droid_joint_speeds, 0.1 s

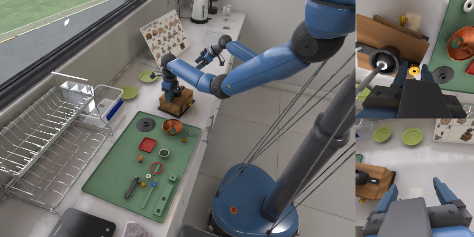R joints 6 8 95 19 -67 -29, 621 -206 1002, 61 24 -75, 36 -93 0, 94. L joints -13 34 57 0 -92 -155, 619 88 957, -1 0 -100, -20 98 0, 36. Torso joints 822. Base. Camera 91 845 1737, 37 -59 -71, -84 -54 1

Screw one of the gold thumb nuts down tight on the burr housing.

[0.00, 0.00, 0.00, 0.00, 0.00, 0.00, 0.00, -0.01, -0.01, 0.02, -0.03, 0.01, 1.85, 0.61, 0.000, 0.000, 0.000, 0.00]
